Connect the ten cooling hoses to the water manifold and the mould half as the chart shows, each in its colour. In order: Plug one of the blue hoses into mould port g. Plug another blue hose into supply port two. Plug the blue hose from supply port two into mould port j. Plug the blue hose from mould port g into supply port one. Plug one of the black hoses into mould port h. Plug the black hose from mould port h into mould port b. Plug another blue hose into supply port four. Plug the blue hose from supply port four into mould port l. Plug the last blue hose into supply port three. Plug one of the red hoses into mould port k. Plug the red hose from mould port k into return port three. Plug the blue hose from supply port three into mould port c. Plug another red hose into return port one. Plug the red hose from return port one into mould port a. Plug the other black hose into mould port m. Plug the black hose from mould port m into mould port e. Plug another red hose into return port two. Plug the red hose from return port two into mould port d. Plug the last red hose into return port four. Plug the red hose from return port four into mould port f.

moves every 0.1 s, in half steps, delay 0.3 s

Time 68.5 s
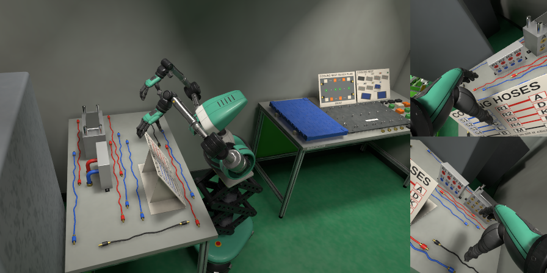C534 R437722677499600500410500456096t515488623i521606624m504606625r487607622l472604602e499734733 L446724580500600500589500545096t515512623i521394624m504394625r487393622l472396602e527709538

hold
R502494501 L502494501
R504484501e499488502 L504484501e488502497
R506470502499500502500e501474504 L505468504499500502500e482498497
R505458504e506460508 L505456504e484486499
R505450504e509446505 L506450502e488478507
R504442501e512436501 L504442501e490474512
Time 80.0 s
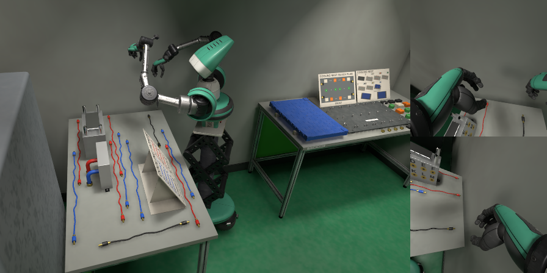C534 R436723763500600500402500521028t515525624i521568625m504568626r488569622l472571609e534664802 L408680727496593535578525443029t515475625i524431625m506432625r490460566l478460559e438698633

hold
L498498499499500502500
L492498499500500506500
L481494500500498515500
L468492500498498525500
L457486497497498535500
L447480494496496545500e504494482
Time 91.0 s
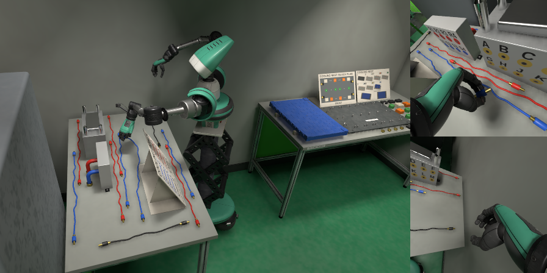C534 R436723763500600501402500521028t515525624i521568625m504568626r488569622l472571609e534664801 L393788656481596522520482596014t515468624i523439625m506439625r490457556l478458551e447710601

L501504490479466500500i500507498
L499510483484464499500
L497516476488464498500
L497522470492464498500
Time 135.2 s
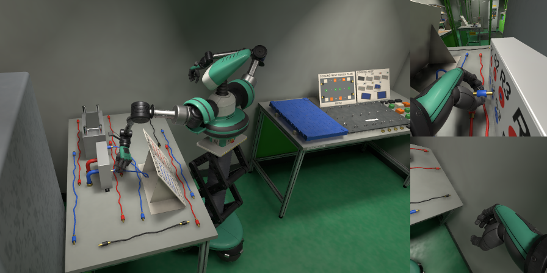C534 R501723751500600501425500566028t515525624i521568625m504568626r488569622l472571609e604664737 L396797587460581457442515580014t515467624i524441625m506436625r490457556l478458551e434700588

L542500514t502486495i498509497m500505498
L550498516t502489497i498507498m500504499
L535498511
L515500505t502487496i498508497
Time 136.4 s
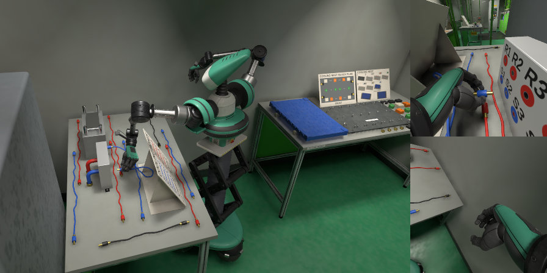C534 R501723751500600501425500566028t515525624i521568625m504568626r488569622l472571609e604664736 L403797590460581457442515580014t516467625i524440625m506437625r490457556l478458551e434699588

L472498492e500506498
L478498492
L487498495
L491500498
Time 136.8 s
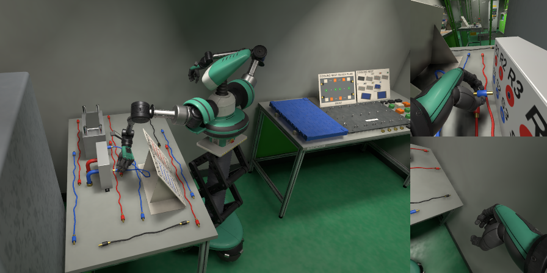C534 R500723751500600500425500566028t515525624i521568625m504568626r488569622l472571609e604664737 L398797588461581456443515580014t516467625i524440625m506437625r490457556l478458551e434701588

L494500499t502487496i498508497
Lt503486495i498509497m500506498
Lt503484494i498510496
Lt504483494m500507497
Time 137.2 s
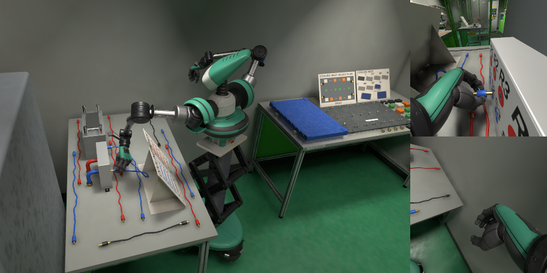C534 R501723751500600501425500566028t515525624i521568625m504568626r488569622l472571609e604664736 L396797588461581456442515580014t515467624i523440625m506436625r490457556l478458551e434701588

Li499511496
L507498503
L520498508
L537500513t503486496i498509497m500505499
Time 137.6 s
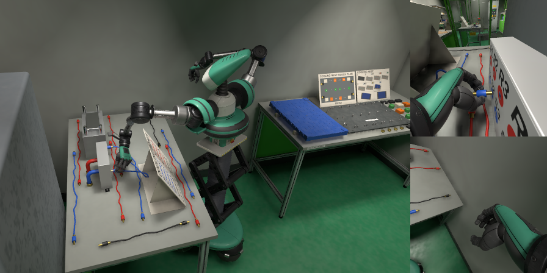C534 R501723751500600501425500566028t515525624i521568625m504568626r488569622l472571609e604664736 L396797588461581456442515580014t515467624i523440625m506436624r490457556l478458551e434701588

L548500516t502489497i498508497m500504499
L537498513
L518498506
hold
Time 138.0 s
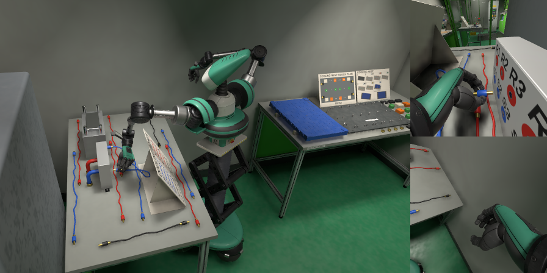C534 R500723751500600501425500566028t515525624i521568625m504568626r488569622l472571609e604664736 L403797590460581457443515581014t516467624i524440625m506436625r490457556l478458551e434700588

hold
L487502495502502500500
L475504489502504500500
L470502486500504498500
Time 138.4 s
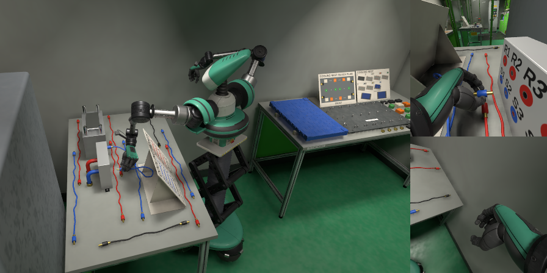C534 R500723751500600501425500566028t515525624i521568625m504568626r488569622l472571609e604664736 L404797591460581456443515580014t516468624i524441625m506437625r490457556l478458551e434700588

L470502486500504498500
L475500489
L482500492
L487500497
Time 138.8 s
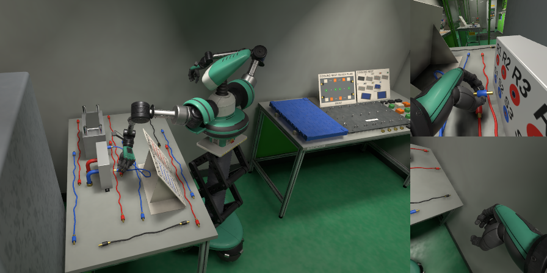C534 R500723751500600501425500566028t515525624i521568625m504568626r488569622l472571609e604664736 L399798588460582458445515582014t516468624i524441625m506437625r490457556l478458551e434700588

L491500498
L496498499
hold
hold
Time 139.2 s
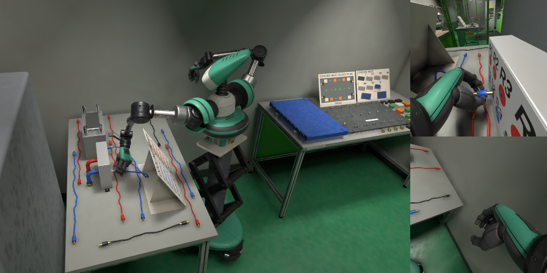C534 R500723751500600501425500566028t515525624i521568625m504568626r488569622l472571609e604664736 L396798587460582458445515582014t516467624i524441625m506437625r490457556l478458551e434700588

L498500500
L492498500500496502500t502484495i498509497m500505498
L487498499500492502500t502482494i498510497m500506498
L485498497500492500500t503480493i498512496m500508497
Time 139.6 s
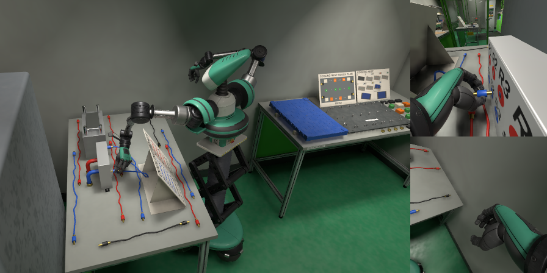C534 R500723751500600501425500566028t515525624i521568625m504568626r488569622l472571609e604664736 L396798587460582458445515582014t516467624i524441625m506437625r490457556l478458551e434700588

L483500497500494500500t504478491i498513495m499510496
Lt506477491i497514494m499512495
L487502499498502502500
Lt507479492
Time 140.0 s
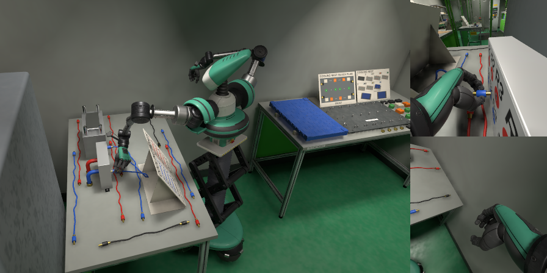C534 R501723751500600500425500566028t515525624i521568625m504568626r488569622l472571609e604664737 L395798587462582456441515579013t513466624i524441625m506435625r490457556l478458551e434701589

Lt508479492
L489500498500502500500
hold
hold
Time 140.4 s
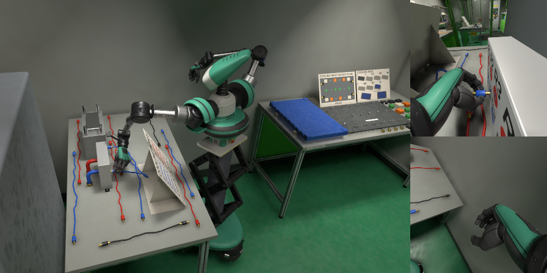C534 R501723751500600500425500566028t515525624i521568625m504568626r488569622l472571609e604664736 L394798587462581456441516579013t513465624i523440625m505435625r490457556l478458551e433701589

L492500500500500502500
hold
L490502500
L485502499500502502500
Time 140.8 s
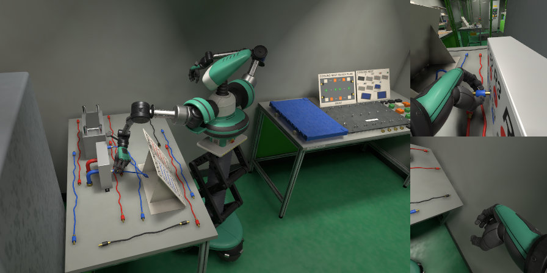C534 R501723751500600500425500566028t515525624i521568625m504568626r488569622l472571609e604664736 L394798587462581456442516580013t513465624i523440625m505435625r490457556l478458551e433701589

L487502497500500502500
L487502497500496502500
L487500497
L487500497500502500500
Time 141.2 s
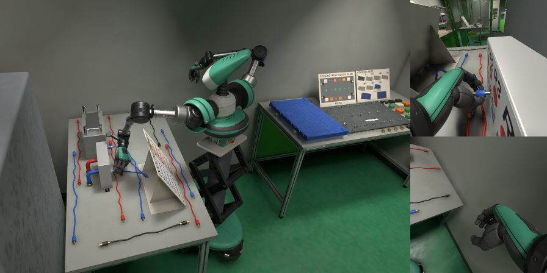C534 R501723751500600500425500566028t515525624i521568625m504568626r488569622l472571609e604664737 L394798587462581456442515580013t513465624i523440625m505435625r490457556l478458551e433701589

Lt509479492
hold
hold
hold
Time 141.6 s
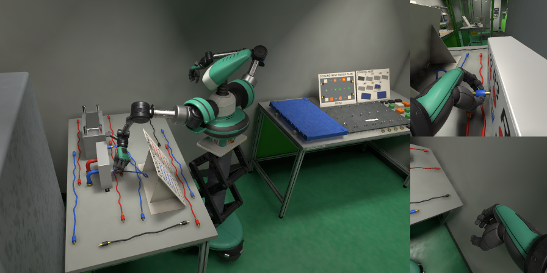C534 R501723751500600500425500566028t515525624i521568625m504568626r488569622l472571609e604664736 L394798587463582456441516579013t513465624i523440625m505435625r490457556l478458551e433701589

L492500500
L494500499
L491504498
L487504497
L487502499500504502500
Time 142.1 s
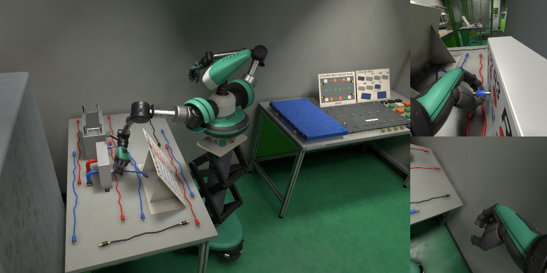C534 R501723751500600500425500566028t515525624i521568625m504568626r488569622l472571609e604664736 L394798587462582456441516579013t514465624i523440625m505435625r490457556l478458551e433701589

L487500499500506502500
L487496499500502502500
L487494497500496502500
L489498494498492502500
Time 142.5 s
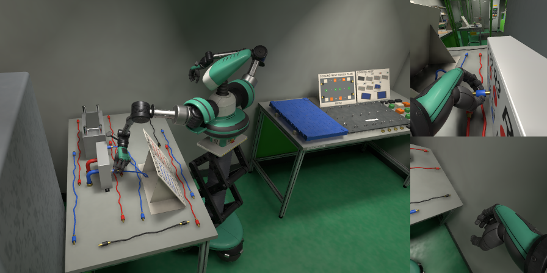C534 R501723751500600500425500566028t515525624i521568625m504568626r488569622l472571609e604664737 L394798587462582457443515580013t514465624i523440625m505435625r490457556l478458551e434701589

L495502495498492500500
L495502497500498500500
L493502497500504500500
hold
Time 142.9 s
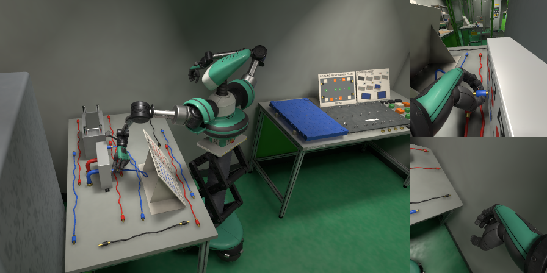C534 R501723751500600500425500566028t515525624i521568625m504568626r488569622l472571609e604664736 L393797587463581455439515578013t515466624i523440625m505436624r490457556l478458551e433701590

hold
hold
L497502496t506483494i499511496m500508497
L500502498500500502500t502494498i500504499m500503499e502502491
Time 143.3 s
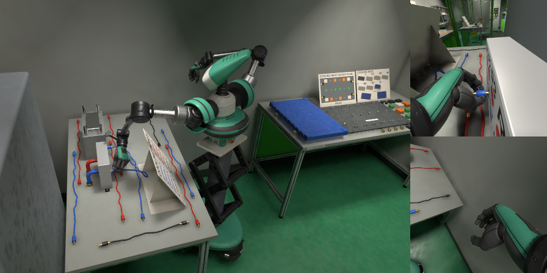C534 R501723751500600500425500566028t515525624i521568625m504568626r488569622l472571609e604664736 L393797587463582456441516579013t515466624i523440625m505436624r490457556l478458551e433701590

L504502499507496503500t500501500i500499500m500499500e506504478
L508502498513492505500t500501500i499498500
L516504499520488508500t500501500i499498500m500498500
L520502500524486509500t500502500i499498500m500497500
L523502501527484511500m500498500
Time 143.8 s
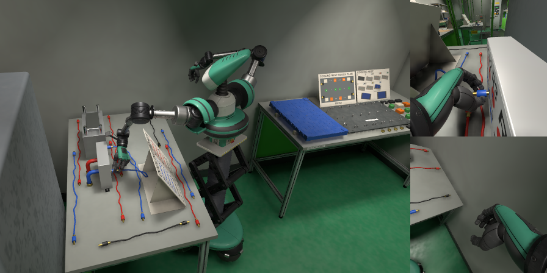C534 R500723751500600500425500566028t515525624i521568625m504568626r488569622l472571609e604664736 L394797587462583459439511578017t515468624i523438625m505435624r490457556l478458551e434701586

L521502502525486511500m500501500
L516502501520488508500m500503500
L513502501514492507500m500503500
L506502501507496505500
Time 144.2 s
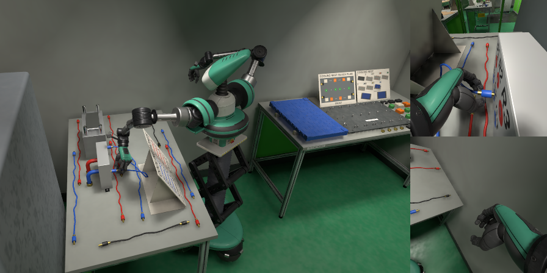C534 R500723751500600500425500566028t515525624i521568625m504568626r488569622l472571609e604664737 L398798588460586470431492572021t515470624i523437625m505433624r490457556l478458551e439702573

L502500502502498502500t500501500i501499500r500501501l500501501
Lt500502500i501498500m501499501r500501502l500501504
Lm501498501r500502506l500501503
Lr500501504l501501506
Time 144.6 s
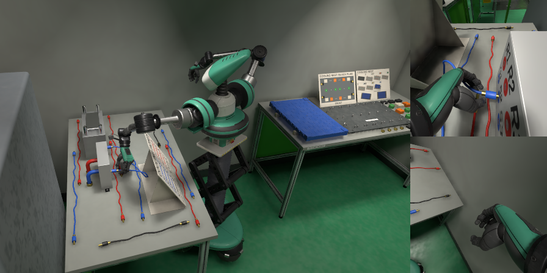C534 R500723751500600500425500566028t515525624i521568625m504568626r488569622l472571609e604664736 L400799588458587474428485568020t515470624i523436625m505436624r490457556l478459551e442704568

Lt500498500i500502500m501502500r500501507l501501506
Lt500495500i500504500m500505500
Li500504500
Lt500496500i500505500m500505500
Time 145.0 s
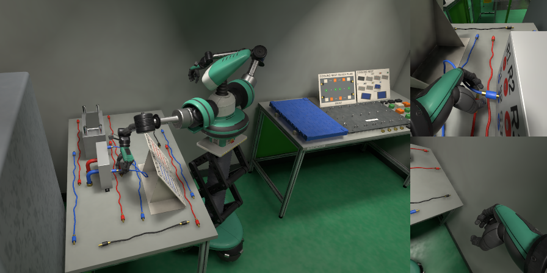C534 R500723751500600501425500566028t515525624i521568625m504568626r488569622l472571609e604664736 L400798588458587474428486568022t515472624i523435625m506435625r490459562l479461558e442704568

Lt500496500i500505500m500505500
Lt500496500i500505500m500505500
Lt500496500i500505500m500505500
Lt500501500i500505500m500505500
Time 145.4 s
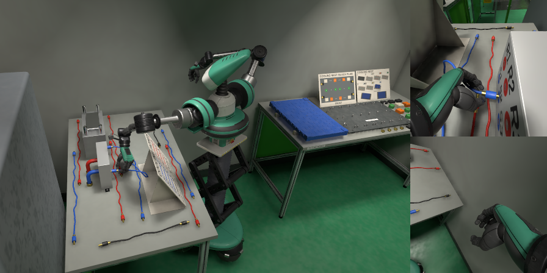C534 R500723751500600501425500566028t515525624i521568625m504568626r488569622l472571609e604664736 L400798588458587474428486568010t515466624i524442625m506442625r490459566l479461560e442704568

Li500500499m500505500
Lm500506500
Li500499500m500506500
Lt500498499m500502499
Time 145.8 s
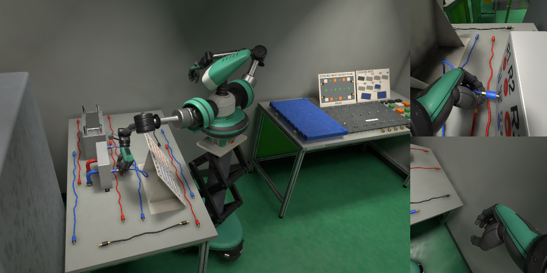C534 R500723751500600501425500566028t515525624i521568625m504568626r488569622l472571609e604664736 L400798588458587474428486568007t515467625i524444625m506447626r490459566l479461560e442704568

Lt501493499i499503500m500502498l500500499
Lt501487497i499506498m499505497r500500497l500500497
Lt502484495i499507497m499507496l501500497
Lt502490497i499504498m499505498r500500497
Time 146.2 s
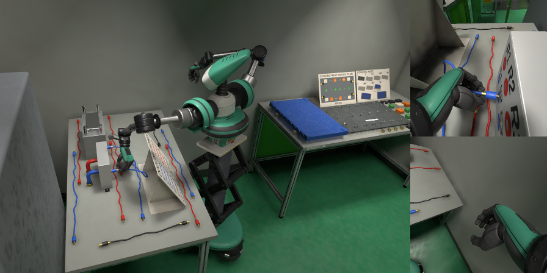C534 R500723751500600501425500566028t515525624i521568625m504568626r488569622l472571609e604664736 L400798588458587474428486568003t515465624i523445625m506450625r490459565l479461560e442704568

Lt502494498i499503499m500502499r500500497l501499498
Ll500500498
L500498498r500500497l500500498
L493498497t502493498r500500497l500500498
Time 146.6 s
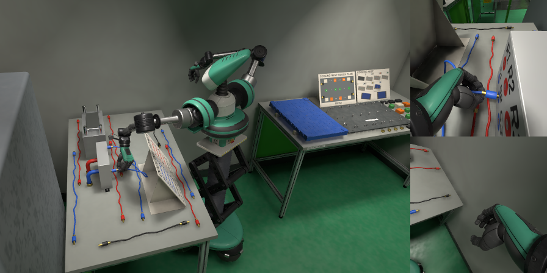C534 R500723751500600501425500566028t515525624i521568625m504568626r488569622l472571609e604664736 L400799588458587474428486568000t514462623i523446625m506453624r490459562l479460556e442704568

L487498495l500499498
L482498494t502492498m500503499r500499497l500499498
L482500494t502492497i499504498m500504498l500499498
L483500495t503490497i499505498l500499498
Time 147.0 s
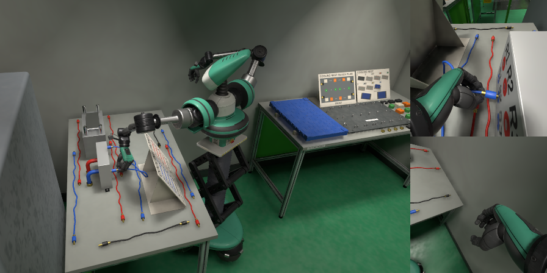C534 R501723751500600500425500566028t515525624i521568625m504568626r488569622l472571609e604664736 L398798587458587474428486568000t513461623i523446625m506452624r490459559l479460554e442704569

L481498496t504489497i499506498m499506497r499499499
L481496498t504489497r499499499
L483496497
L485494495i499508497r500499499
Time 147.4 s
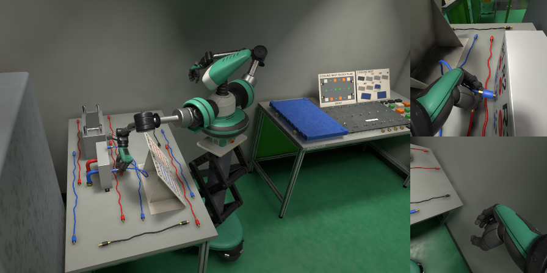C534 R501723751500600500425500566028t515525624i521568625m504568626r488569622l472571609e604664737 L398799587459587474428486568000t512459623i523445625m507451625r490458557l478459552e441703570

L486492493i499509497
L486494491
L488498490
L486498493
